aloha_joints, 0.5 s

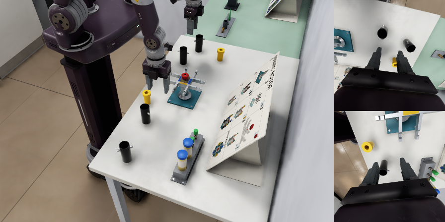R joints -19 16 45 105 2 13 94, 343 -87 149, 0 1 -100, 97 24 1, 58. L joints 28 11 35 127 2 7 -20, 271 298 183, 0 0 -100, -17 99 0, 44. Torso joints 826. Base. Camera 858 -773 920, -39 56 -73, 84 55 -3
[0.482, 0.188, 0.617, 2.210, 0.030, 0.129, -0.343, 0.46, -0.339, 0.286, 0.784, 1.836, 0.039, 0.226, 1.632, 0.62, 0.826, 0.000, 0.000, 0.000]

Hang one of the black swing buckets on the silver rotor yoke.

[0.482, 0.188, 0.617, 2.211, 0.025, 0.127, -0.338, 0.46, -0.128, 0.308, 0.874, 1.884, 0.036, 0.074, 1.293, 0.62, 0.826, 0.000, 0.000, 0.000]
